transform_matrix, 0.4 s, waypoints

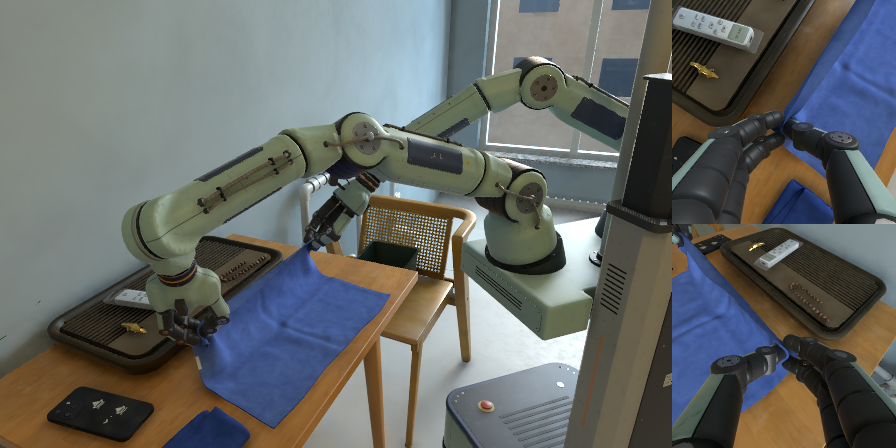R 275 606 858, 0 71 -70, 100 0 0, 0, tips 0 -9 178, 15 8 179, -15 8 179. L -2 903 858, 42 -7 -91, -19 -98 -1, 0, tips 0 9 177, 15 -10 178, -15 -9 178. Camera -782 872 1384, 87 -26 -41, -30 -95 -4
right matrix: 0.000 1.000 0.004 0.275 0.702 -0.003 0.712 0.606 0.712 0.002 -0.702 0.858; gripper: 0.000; thumb: 0.000 -0.009 0.178; index: 0.015 0.008 0.179; middle: -0.015 0.008 0.179
left matrix: 0.889 -0.190 0.416 -0.002 -0.175 -0.982 -0.073 0.903 0.422 -0.008 -0.906 0.858; gripper: 0.000; thumb: 0.000 0.009 0.177; index: 0.015 -0.010 0.178; middle: -0.015 -0.009 0.178

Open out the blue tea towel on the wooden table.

right matrix: -0.186 0.966 -0.178 0.201 0.680 0.257 0.686 0.557 0.709 0.007 -0.705 0.859; thumb: 0.000 0.004 0.172; index: 0.015 -0.003 0.174; middle: -0.015 -0.003 0.174
left matrix: 0.876 -0.268 0.401 -0.054 -0.241 -0.963 -0.116 0.874 0.418 0.005 -0.909 0.860; thumb: 0.000 0.000 0.173; index: 0.015 -0.004 0.176; middle: -0.015 -0.001 0.175
